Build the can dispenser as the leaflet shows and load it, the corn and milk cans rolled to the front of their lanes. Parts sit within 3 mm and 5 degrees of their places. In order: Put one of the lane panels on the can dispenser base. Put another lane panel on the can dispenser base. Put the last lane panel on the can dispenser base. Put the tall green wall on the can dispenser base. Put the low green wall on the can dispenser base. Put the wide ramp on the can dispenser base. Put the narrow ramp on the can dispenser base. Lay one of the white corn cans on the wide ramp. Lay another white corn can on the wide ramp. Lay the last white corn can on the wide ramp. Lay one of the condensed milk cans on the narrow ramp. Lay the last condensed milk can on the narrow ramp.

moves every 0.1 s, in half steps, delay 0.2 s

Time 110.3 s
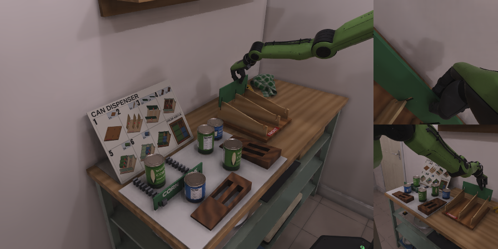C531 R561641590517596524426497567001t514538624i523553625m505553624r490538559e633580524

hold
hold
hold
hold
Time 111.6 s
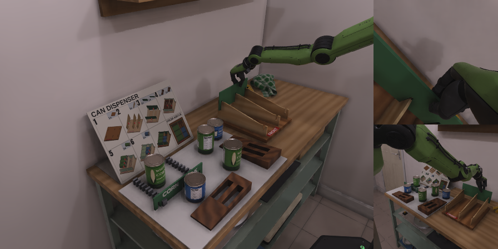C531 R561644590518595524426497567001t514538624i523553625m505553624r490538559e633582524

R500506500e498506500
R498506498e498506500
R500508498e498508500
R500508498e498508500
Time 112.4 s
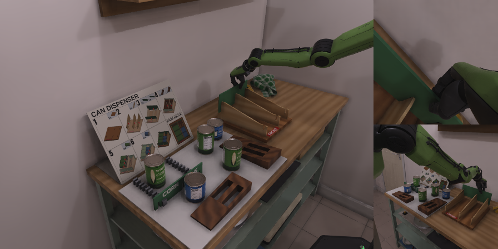C531 R561647590518595524426497567001t514538624i523553625m505553624r490538559e633585524

R500510498e498512500
R498510498e498510500
R498510500e498510500
R498510500e498508500
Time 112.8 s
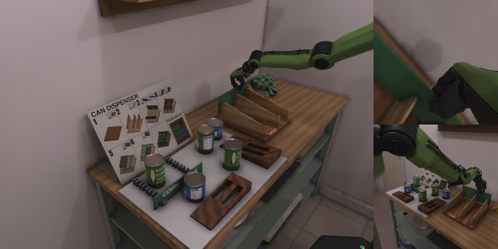C531 R561650590518595524426497567001t514538624i523553625m505553624r490538559e634588524

R500510500e498508500
R500508498e498508500
R500510498e500510500
R500510498e498510500
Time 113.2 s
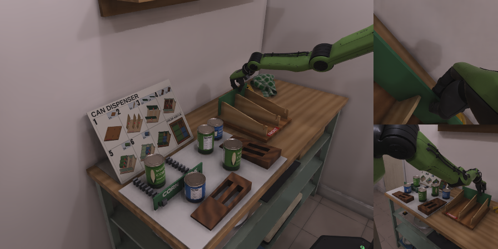C531 R561652590518595524426497567001t514538624i523553625m505553624r490538559e633590524

R500510500e498510500
R500508500e498508500
R500508500e498508500
R500508498e498508500
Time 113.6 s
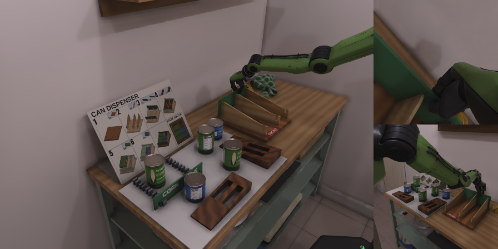C531 R561654590518595524426497567001t514538624i523553625m505553624r490538559e633593524

R500508498e498508500
R500506498e498508500
R498506500e498508500
R500506500
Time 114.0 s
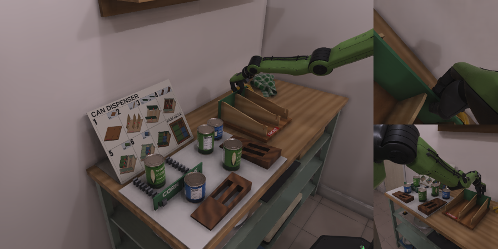C531 R561656590518595524426497567001t514538624i523553625m505553624r490538559e634594524

R500506500
R500504498
R500504498e498506500
Re500508500
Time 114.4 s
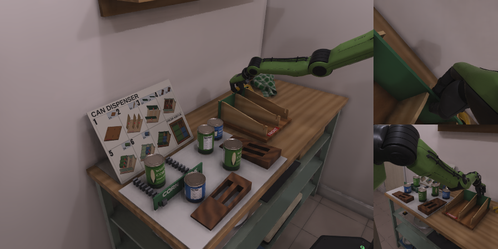C531 R561657590517595524426497567001t514538624i523553625m505553624r490538559e633595524

R500502500
hold
R500502500
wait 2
Rt502513495i499493497m500495497
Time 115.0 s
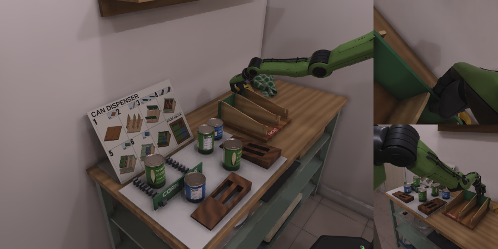C531 R561657590517595524426497567001t515537624i523553625m505554624r490538559e633596524

Rt500503499i500498499m500499499
R498502498t500499500i500501500m500501500
Rt500498500i500502500m500502500
Rt500497500i500504500m500504500
R500502500t500496500i500507500m500506500r500500501
Rt501496500m500506501r500501504
Rt501498500r500502506
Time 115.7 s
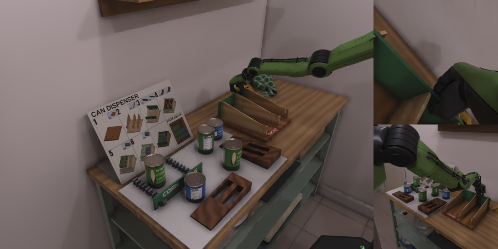C531 R561658590517596524426497567009t514534624i523558625m505558624r490538559e633596524

R500498500r500502505
Ri501501500m501501500r500502503
R500494498r500501502
R500480498502500498500
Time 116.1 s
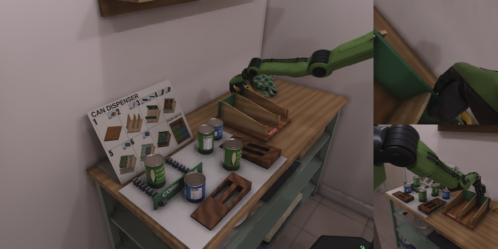C531 R561658590517596524426497567015t515531624i523562625m506562625r490540565e633596524

R500466498504500497500
R498454498504500497500
R498452498504500497500
R498462500
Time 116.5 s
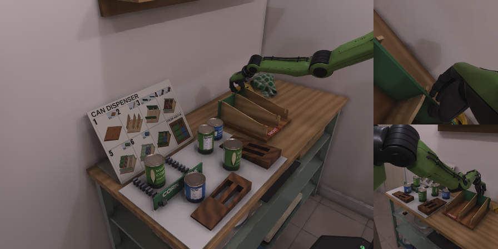C531 R561651590519595526426497567016t515531624i524562625m506562625r490540566e635597525

R500478502502500498500
R500490502
hold
hold
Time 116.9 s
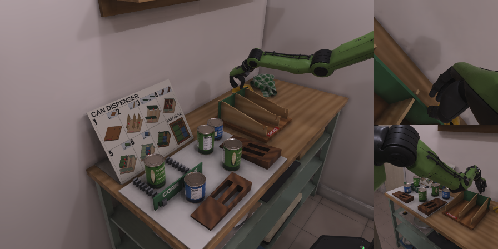C531 R561646590520594527426497567016t515531624i524562625m506562625r490540566e636596526

R500496500
R500486500e498488500
R500472500e498474500
R500464498e500464500
R502470498e500470500
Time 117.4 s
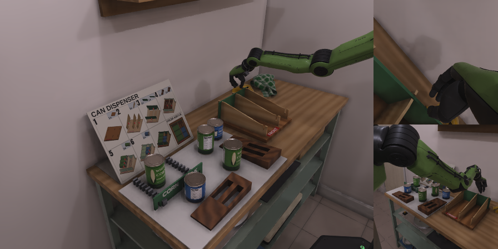C531 R561644590520594527426497567016t515531624i524562625m506562625r490540566e636593526

R500484498
R500498500
hold
hold
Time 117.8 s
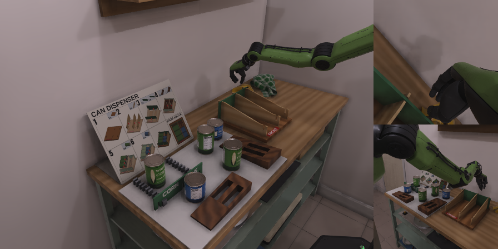C531 R561639590520594527426497567016t515531624i524562625m506562625r490540566e636590526

hold
R525498502498512498500t500498500i500502500m500502500
R550502505495526497500
R569506510493536497500
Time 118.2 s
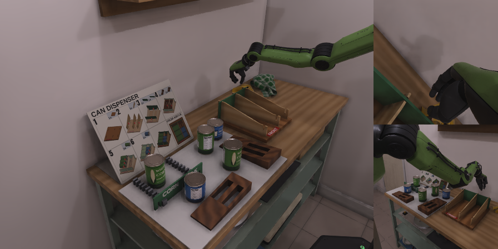C531 R561639590520594527426497567016t515531624i524562625m506562625r490540566e636590526

R579508508493544497500
R586506505495548495500
R587504501497548492500
R589504498499548492500
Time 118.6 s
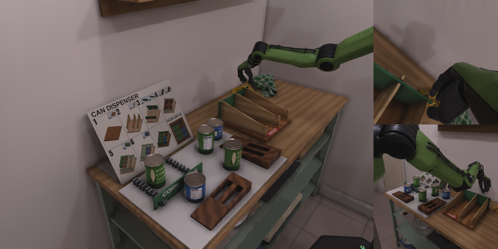C531 R575640592527595517444501583020t515530624i524564625m506564625r490540566e643592529

R591506496503548493500
R591506496505548493500
R586506493504546491500
R570504494504538491500
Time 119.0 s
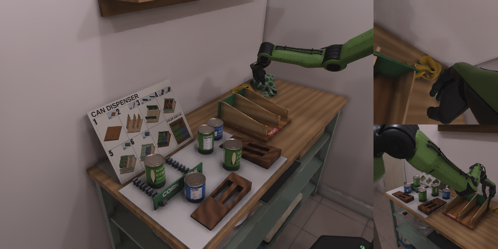C531 R596641591536593504481503598020t515530624i524564625m506564625r490540566e654594533

R550504493505526493500
R526502495504514497500
hold
hold
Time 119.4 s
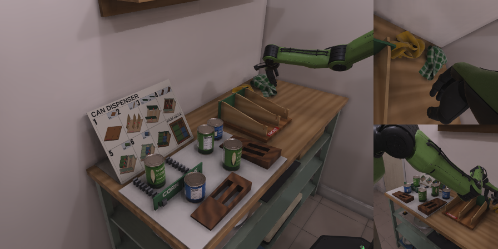C531 R610643590540591498506499600020t515530624i524564625m506564625r490540566e658594534

hold
hold
hold
R502498500
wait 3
B500500502
B500500510
B500500521
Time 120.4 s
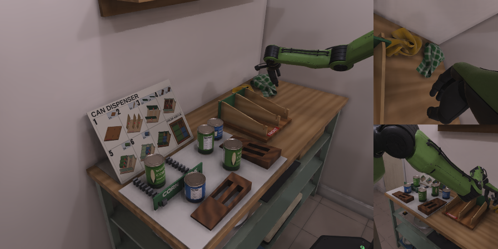C531 R611642590541591498507499600020t515530624i524564625m506564625r490540566e658594534

R498500498 B500500533
B500500542
R497498496 B500500551
B500500560
